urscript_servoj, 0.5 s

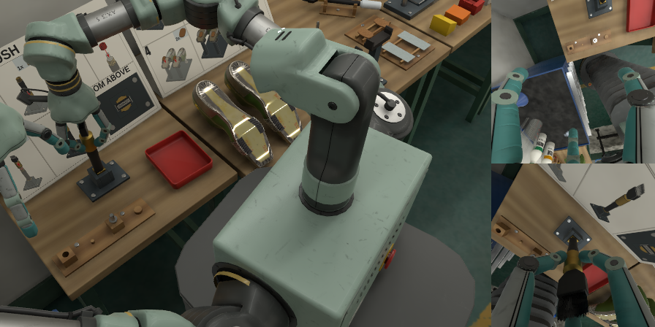R joints 107 9 -107 74 -99 98 -60, 555 -15 143, 0 0 -100, 2 -100 0, 22, tips 0 -20 146, 17 9 147, -16 9 147. L joints 126 40 -90 103 -106 133 -71, 411 193 336, 0 0 -100, 0 -100 0, 142, tips 0 82 147, 71 -41 147, -71 -41 147. Torso joints 336. Base. Camera -93 349 895, 36 -51 -78, -83 -56 -1
servoj([1.8754, 0.1566, -1.8673, 1.2938, -1.7336, 1.7095, -1.0454]) # right
rq_move(215) # right
set_thumb([0.000, -0.020, 0.146]) # right
set_index([0.017, 0.009, 0.147]) # right
set_middle([-0.016, 0.009, 0.147]) # right
servoj([2.1957, 0.6942, -1.5646, 1.8053, -1.8535, 2.3236, -1.2337]) # left
rq_move(0) # left
set_thumb([0.000, 0.082, 0.147]) # left
set_index([0.071, -0.041, 0.147]) # left
set_middle([-0.071, -0.041, 0.147]) # left
set_torso([0.336])
set_base([0.000, 0.000, 0.0000])

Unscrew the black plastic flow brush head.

servoj([1.8808, 0.1612, -1.8649, 1.3016, -1.7309, 1.7056, -1.0876]) # right
rq_move(243) # right
set_thumb([0.000, -0.014, 0.144]) # right
set_index([0.011, 0.006, 0.144]) # right
set_middle([-0.008, 0.006, 0.143]) # right
servoj([2.1958, 0.6945, -1.5641, 1.8063, -1.8532, 2.3236, -1.2329]) # left
